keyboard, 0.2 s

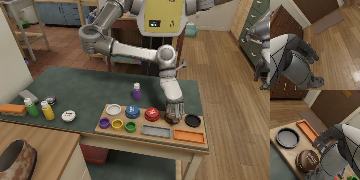R 158 523 504, 0 100 -3, 20 -3 -98, 66, tips 12 9 134, 26 92 135, 7 92 135, -11 44 71. L 554 454 615, 0 100 0, -6 0 100, 42, tips 14 -21 135, 25 -80 135, 7 -80 135, -12 -81 131. Base. Camera 1376, 0 63 78, 100 0 0

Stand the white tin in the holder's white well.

R> a12 r16 w1 e1 z4 thumb 0 -2 0 index 0 2 0 middle 0 3 0
